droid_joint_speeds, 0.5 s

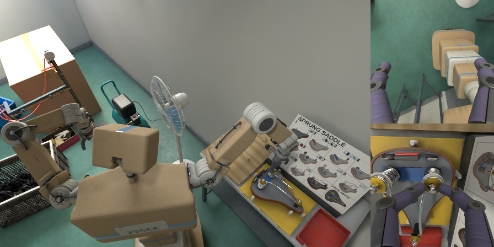R joints 159 38 104 106 15 32 167, 117 -652 138, 0 1 -100, 53 -85 -1, 19, tips 0 -18 146, 0 18 146. L joints 134 34 -105 117 -84 36 -100, 331 238 264, 0 0 -100, 0 -100 0, 126, tips 0 75 146, 0 -74 147. Torso joints 496. Base. Camera -374 -193 1203, 63 -3 -77, -13 -99 -7

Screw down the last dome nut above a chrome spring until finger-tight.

[0.03, -0.11, -0.05, 0.02, 0.03, 0.08, -0.08, 0.81, 0.000, 0.000, 0.000, 0.000, 0.000, 0.000, 0.00, 0.00, 0.00, 0.00, 0.00, 0.00, 0.00, 0.00, 0.000, 0.000, 0.000, 0.000, 0.000, 0.000, 0.000, 0.000, 0.000, 0.000]
